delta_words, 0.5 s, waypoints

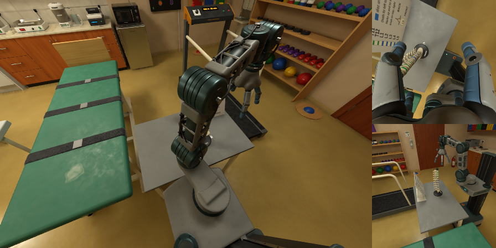R 245 394 454, -1 100 0, -2 0 -100, 160, tips 0 -93 157, 93 0 158, 0 94 157, -93 0 157. Base. Head -22 52. Camera 857, 0 78 62, 100 0 0

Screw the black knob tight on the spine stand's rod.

R right 41 down 48 near 26 ccw 6t500500500i500500500m500500500r500500500 B500500500
